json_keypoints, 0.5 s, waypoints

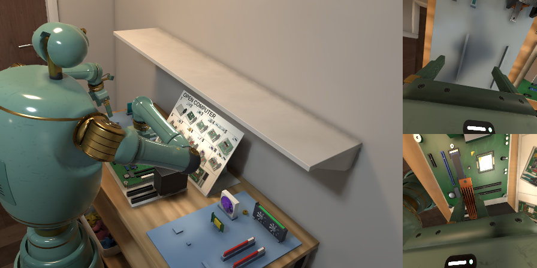R 374 -58 122, 0 -1 -100, 96 -28 0, 24. L 468 320 123, 25 -4 -97, -17 -98 0, 110. Base. Camera -404 -942 964, 68 51 -53, 66 -75 11
{"right": {"points": [374.0, -57.0, 242.0, 352.7, -51.6, 122.0, 394.6, -64.0, 121.9]}, "left": {"points": [437.9, 324.8, 239.3, 456.6, 255.8, 123.2, 479.1, 383.5, 123.2]}, "base": [0.0, 0.0, 0.000]}

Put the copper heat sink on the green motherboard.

{"right": {"points": [377.9, 15.6, 206.4, 368.2, 18.6, 86.5, 387.6, 12.8, 86.4]}, "left": {"points": [437.6, 324.9, 239.4, 456.4, 255.6, 123.4, 478.9, 383.3, 123.3]}}
